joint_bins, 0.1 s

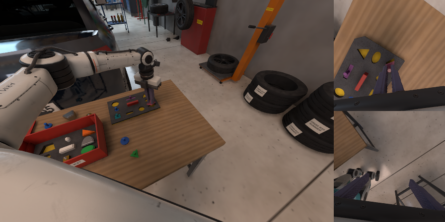R joints -7 114 33 110 -58 104 -148, 337 -380 333, 0 0 -100, 0 -100 0, 128. L joints 87 34 -99 66 92 -80 25, 578 257 51, 0 0 -100, -12 -99 0, 11. Torso joints 375. Base. Head 17 49. Camera 144 23 521, 62 19 -76, 30 -96 0

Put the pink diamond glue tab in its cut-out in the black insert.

128 128 128 128 128 128 128 255 127 127 128 127 128 129 132 1 128 128 128 128 128 128
